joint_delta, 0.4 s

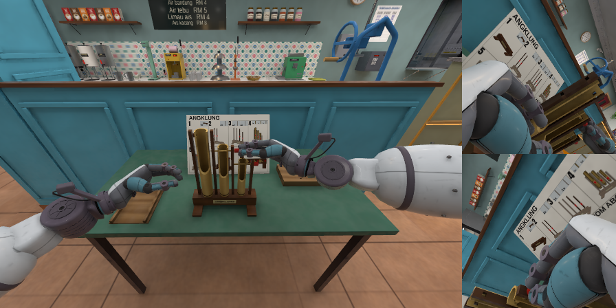R joints 135 63 -115 125 130 12 53, 691 -42 255, 0 100 -3, 98 0 -18, 0, tips 21 50 153, 34 63 155, 9 63 154. L joints 38 68 -16 127 142 -13 13, 618 176 203, 1 -100 -1, -100 -1 0, 20, tips 21 -38 153, 30 -78 154, 5 -78 155. Torso joints 293. Base. Head 0 33. Camera 263 0 523, 84 0 -55, 0 -100 0

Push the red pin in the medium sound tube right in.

R503497497500504503497500t500502499i500499500m500499500 L500500500500500500500501t500500500i500500500
